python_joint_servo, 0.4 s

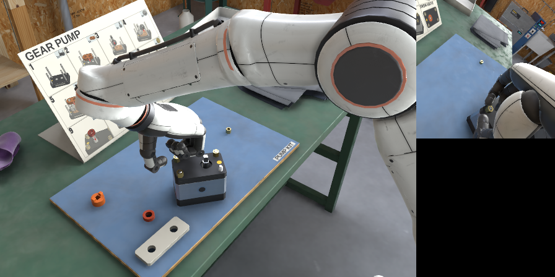R joints -5 29 91 -64 90 93, 638 -81 99, 0 0 -100, -17 -98 0, 9, tips 26 46 155, 25 91 157, 9 62 105, -14 57 94, -30 55 84. Torso joints 505. Base. Camera 198 396 708, 44 -62 -64, -82 -58 0
arm.servo_j([-0.093, 0.500, 1.580, -1.110, 1.573, 1.624])
arm.gripper.move(0.009)
arm.move_thumb(0.026, 0.046, 0.155)
arm.move_index(0.025, 0.091, 0.157)
arm.move_middle(0.009, 0.062, 0.105)
arm.move_ring(-0.014, 0.057, 0.094)
arm.move_little(-0.030, 0.055, 0.084)
torso.move(0.505)
base.move(0.000, 0.000, 0.000)

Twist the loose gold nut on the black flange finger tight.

arm.servo_j([-0.098, 0.461, 1.642, -1.100, 1.553, 1.649])
arm.move_thumb(0.025, 0.045, 0.155)
arm.move_index(0.025, 0.088, 0.157)
arm.move_ring(-0.014, 0.057, 0.093)
